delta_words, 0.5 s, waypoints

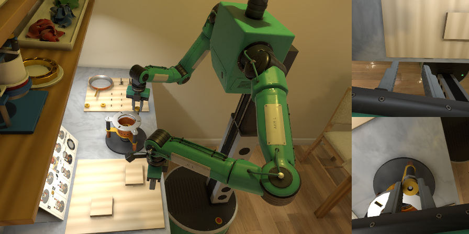R -78 857 1038, 0 100 0, 100 0 -5, 27. L 31 814 568, 0 100 0, 2 0 100, 42. Base. Camera 1015, 9 65 76, 99 -14 0

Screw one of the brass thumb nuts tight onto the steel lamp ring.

R left 1 down 1 ccw 2 open 11 L left 1 B500500500
